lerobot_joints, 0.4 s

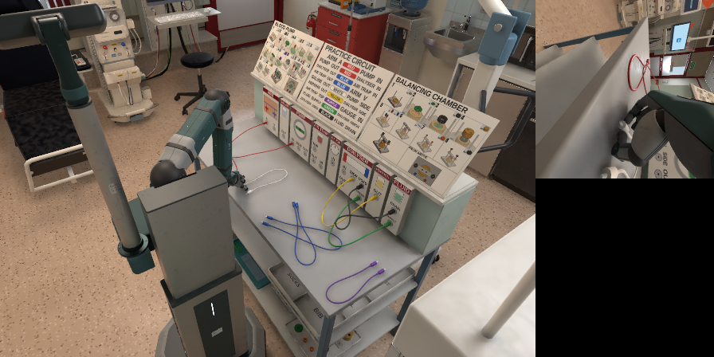R joints 57 63 124 -61 -55, 306 -409 851, -17 -63 -75, 96 -27 1, 7, tips 17 31 106, 18 63 108, 6 43 74. Torso joints 772. Base. Camera -853 194 1978, 65 -41 -64, -53 -85 0
{"j1.pos": 56.7, "j2.pos": 63.5, "j3.pos": 124.3, "j4.pos": -61.0, "j5.pos": -55.0, "grip.pos": 8, "thumb_x.pos": 16.9, "thumb_y.pos": 31.1, "thumb_z.pos": 106.1, "index_x.pos": 17.7, "index_y.pos": 63.4, "index_z.pos": 107.5, "middle_x.pos": 6.3, "middle_y.pos": 43.3, "middle_z.pos": 74.0, "t1.pos": 771.7, "forward.pos": 0.0, "left.pos": 0.0, "turn_left.pos": 0.0}

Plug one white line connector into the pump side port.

{"j1.pos": 56.8, "j2.pos": 64.0, "j3.pos": 124.0, "j4.pos": -60.8, "j5.pos": -55.2, "grip.pos": 1, "thumb_x.pos": 18.0, "thumb_y.pos": 35.1, "thumb_z.pos": 106.0, "index_x.pos": 18.9, "index_y.pos": 57.1, "index_z.pos": 107.3, "middle_x.pos": 6.3, "middle_y.pos": 43.4, "middle_z.pos": 74.1, "t1.pos": 771.3, "forward.pos": -0.3, "left.pos": 0.0, "turn_left.pos": 0.0}
